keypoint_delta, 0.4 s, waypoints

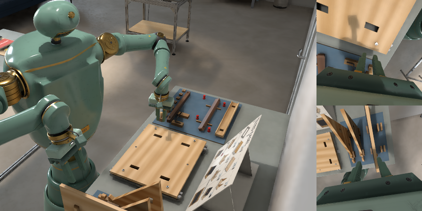R -224 723 697, 23 97 -12, -40 -2 -92, 45. L 36 954 1285, 1 100 1, -95 1 32, 19. Base. Camera 1037, 1 56 83, 100 -2 0

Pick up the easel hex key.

L580496587498499502495500495 B500500500
